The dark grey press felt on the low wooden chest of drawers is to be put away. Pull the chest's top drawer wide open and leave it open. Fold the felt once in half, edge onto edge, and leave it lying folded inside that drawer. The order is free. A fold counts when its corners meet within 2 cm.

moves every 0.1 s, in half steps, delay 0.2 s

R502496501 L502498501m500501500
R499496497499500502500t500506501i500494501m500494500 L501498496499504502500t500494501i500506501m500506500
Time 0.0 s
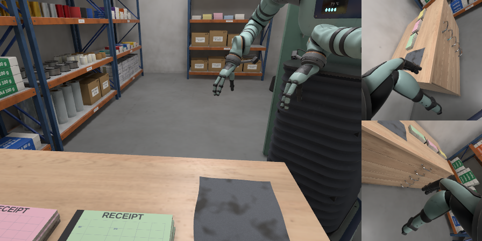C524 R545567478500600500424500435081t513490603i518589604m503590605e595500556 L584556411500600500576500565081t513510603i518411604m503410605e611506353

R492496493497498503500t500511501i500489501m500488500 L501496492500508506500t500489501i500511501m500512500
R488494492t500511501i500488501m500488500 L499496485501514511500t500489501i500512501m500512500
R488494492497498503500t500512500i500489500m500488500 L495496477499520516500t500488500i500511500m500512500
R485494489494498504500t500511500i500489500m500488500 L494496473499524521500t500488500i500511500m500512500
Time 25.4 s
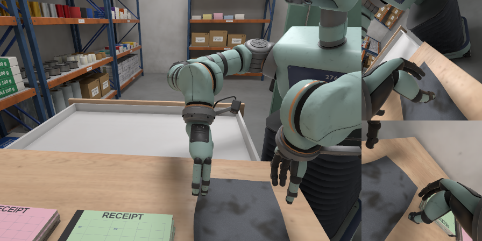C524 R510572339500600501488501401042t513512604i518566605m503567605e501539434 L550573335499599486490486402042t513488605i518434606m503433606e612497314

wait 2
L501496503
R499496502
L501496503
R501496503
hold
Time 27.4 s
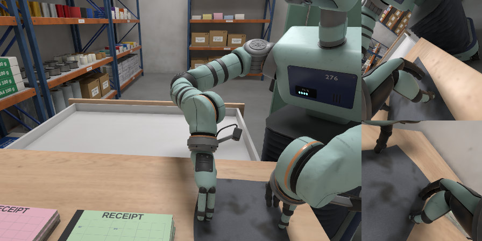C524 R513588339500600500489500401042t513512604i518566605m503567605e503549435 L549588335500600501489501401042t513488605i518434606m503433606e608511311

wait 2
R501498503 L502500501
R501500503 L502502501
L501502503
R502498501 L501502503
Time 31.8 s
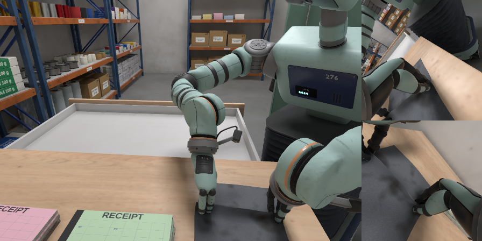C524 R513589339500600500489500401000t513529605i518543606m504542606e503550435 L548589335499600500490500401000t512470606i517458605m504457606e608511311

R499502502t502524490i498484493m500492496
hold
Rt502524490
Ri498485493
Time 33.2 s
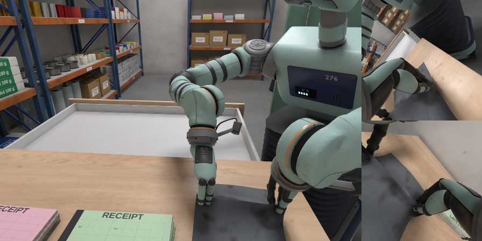C524 R512582339500600495489495401000t512531605i516542605m503540605e502548437 L549582335499600494490494401000t511469605i516458605m503457606e609507311

R498418506486500503500t501512496 L503420503478500502500t502486496i499508497
R498424506486500503500i500493497m501498499 L503428503480500502500
R498440504488500502500 L503444503484500502500t503486496
R497460501493500501500t501512496 L504462502489500500500
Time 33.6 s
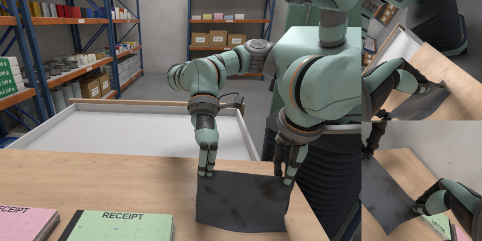C524 R512565340498599484489484402000t512529605i517541605m503540605e499542440 L549565335497597478490477403000t511470606i517459605m503457606e613493315

R497478501 L504480502494500500500t503487496i499507497
hold
R499496502t500512497
hold
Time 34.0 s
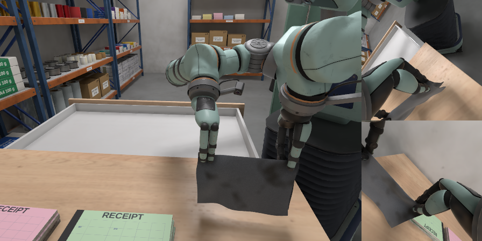C524 R512558339498598479489479403000t513529605i518541605m504540605e498539441 L549558335496595470490470405000t511470606i517459605m503457606e615487317

Lm501505498
hold
hold
hold
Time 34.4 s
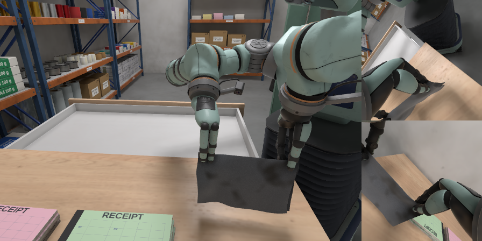C524 R512558339498598479489479403000t513529606i518541605m504540605e498539441 L549558335496595470490470405000t510471606i517459605m503457606e615487318

hold
hold
hold
hold
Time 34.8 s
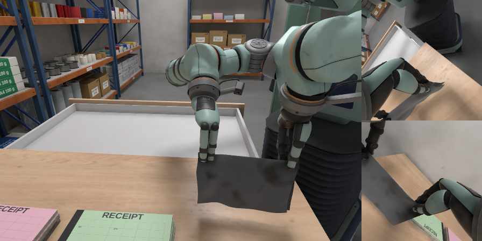C524 R512558339498598479489479403000t513529606i518541605m504540605e498539441 L549558335496595470490470405000t510471606i517459605m504457606e615487318

hold
hold
hold
Le494534482
Le498556469
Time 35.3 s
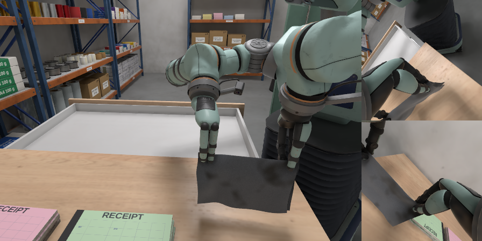C524 R512558339498598479489479403000t513529606i518541605m504540605e498539441 L549558335496595470490470405000t510471606i517459605m504457606e615487318

Le498560469
Le496556472
R500496504 L503498503e496556479
R499496517 L503500514e490544487
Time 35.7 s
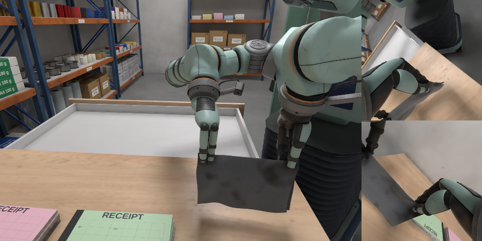C524 R512558339498598479489479403000t513529606i518541605m504540605e498539440 L549558335496595470490470405000t510471606i517459605m504457606e616498311

R499494534 L504498532e486524498
R497500555 L501502555
R494496571500498500500 L498500573
R496498587 L500498589503498499500
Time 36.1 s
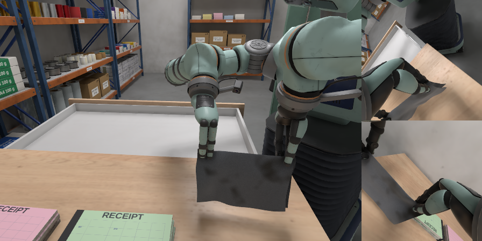C524 R512558344498598479489479403000t513529606i518541605m504540605e497539444 L549558340496595470490470405000t510471606i517459605m504457607e615503310

R496496598 L502498600
R496498602502498501500 L502500605
R496498602 L500500604
R496498602 L500500604503498499500
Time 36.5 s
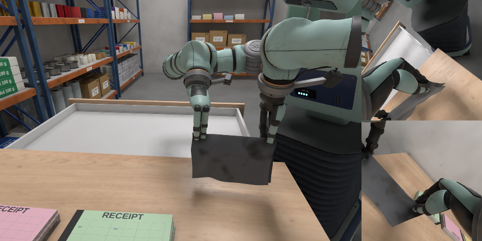C524 R510558363498598479490478403000t513529606i518541605m504540605e494538462 L547558359497595470491470405000t510471606i517459605m504457606e607503314

R497498601502498501500 L500500604
R497506596 L502508598
R498518588 L502520590
R499540560 L502542562
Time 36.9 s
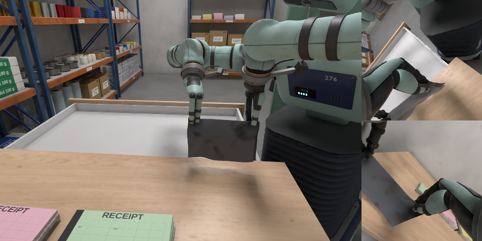C524 R508558385497598479491478403000t513530606i518541605m504540605e497532486 L545558382498595470491470405000t510471606i517459605m504457606e596503322

R498560532 L504562532502498501500
R497572512 L504572510
R500572504 L505574504
R502566510 L505568509
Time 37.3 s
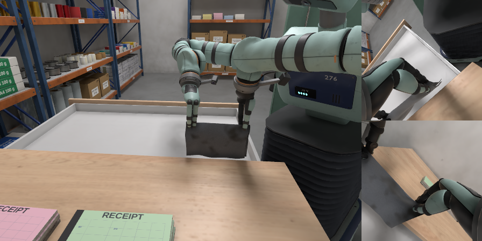C524 R507569396498598479491479403000t513530606i518541605m504540605e503526501 L544569393498595470492470405000t510471606i517459605m504457606e587508329

R501560518 L508560518503500499500
R504548528 L509548530
R505538539 L511540537503500499500
R506534544 L511534541504500502500
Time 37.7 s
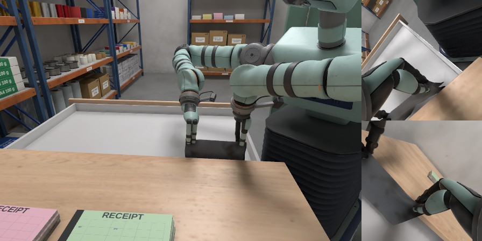C524 R508584399498598479492479403000t513530606i518541605m504540605e504533503 L545583396498596471492471405000t510471606i517459605m504457606e584516330

R506534544 L512534544
R504534543 L510536543503500499500
R506532544 L510534543503500499500
R506532544 L510534543504500500500
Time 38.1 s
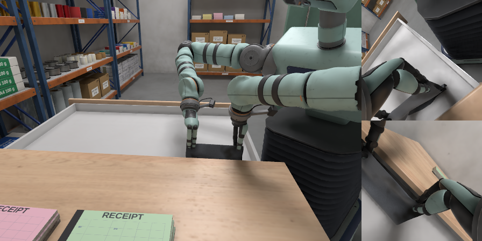C524 R508592408498598479492479403000t513530606i518541605m504540605e508529508 L545591405498596472492472404000t510471606i517459605m504457606e580522335

R505532545 L512534544
R507534546 L512534544
R507532546 L512534544504500500500e488526534
R507532546 L510534543e491528533
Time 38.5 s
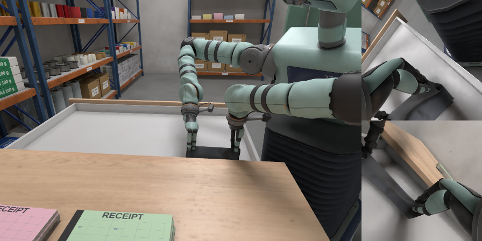C524 R509599417498598479492479403000t513530606i518541605m504540605e511526513 L546599414498596474492474404000t510471606i517459605m504457606e576528342

R507530546 L511532541
R505526539 L511528535
R505518530 L510520528503500499500
R503508519 L508510518
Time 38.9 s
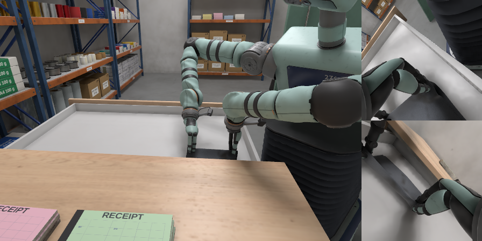C524 R510607426498598479491479403000t513530606i518541605m504540605e515526517 L547607423498597475492475403000t510471606i517459605m504457606e573533350

hold
L506500502502500501500
hold
R504494502500500500500 L503496499500500500500
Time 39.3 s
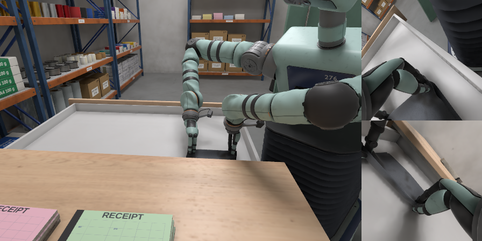C524 R510610429498598479492479403000t513530606i518541605m504540605e516528519 L547609426498597476492476403000t510471606i517459605m504457606e573536353

hold
R501496503
L504498502
hold
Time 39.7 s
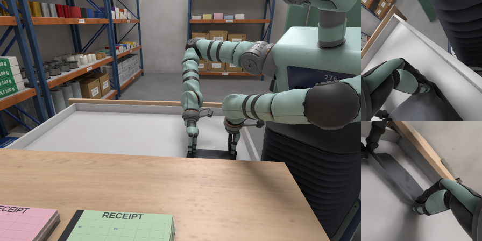C524 R510609429498598479491479403000t513530606i518541605m504540605e516527519 L547609426498597476492476403000t510471606i517459605m504457606e573536353

hold
L503496499
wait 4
Rt500508497i500497498m500500499 Lt503490497i500504499m500502498
Rt500501498i500507501m499508500 Lt503498498i501493501m499494499
Rt500494499i500513501m499513500 Lt502506499i501487501m499488499
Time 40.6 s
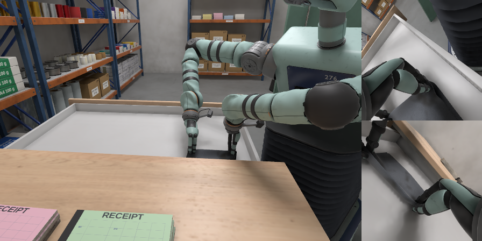C524 R510610429498598479491479403000t513530606i518541605m504540605e516527519 L547609426498597476492476403000t510471606i517459605m504457606e573536353

Rt499492499i500516500m500513500 Lt502508499i500488499m500487499
Ri500515500m500511501 L502498501t501509500i500489499
Ri500507499m500506500 Lt500505500
Rt500499500 Lt500502500
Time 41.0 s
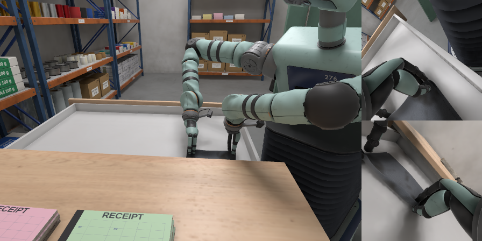C524 R510610429498598479491479403012t513526604i518550606m503551605e516527519 L547609426498597476492476403013t512474605i518449606m503447605e573536353

hold
R498490504 L504486502
R490482504 L506474502
R482474506 L506458502
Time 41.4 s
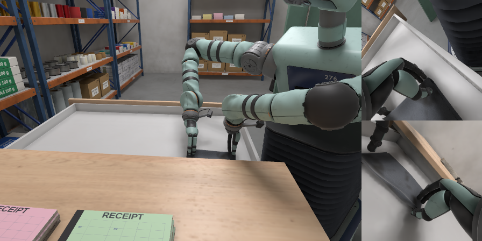C524 R510610429498598479491479403023t512522604i518557605m503557605e516527519 L547609426498597476492476403023t513478604i518443605m504443605e573536353

R476468505 L504444500
R475470507 L506446490
R480474507 L507460479
R482478506499500502500 L506470474
